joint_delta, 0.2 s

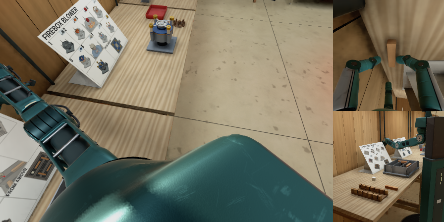R joints -12 67 39 10 -66 -159, 710 213 57, -7 39 -92, -100 1 9, 68, tips 0 -29 152, 25 15 153, -60 35 153. Torso joints 561. Base. Camera 80 -46 581, 38 -35 -86, -67 -74 0

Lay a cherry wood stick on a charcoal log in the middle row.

R500499499500502500500t500500500i500500500m499500500 B500500500
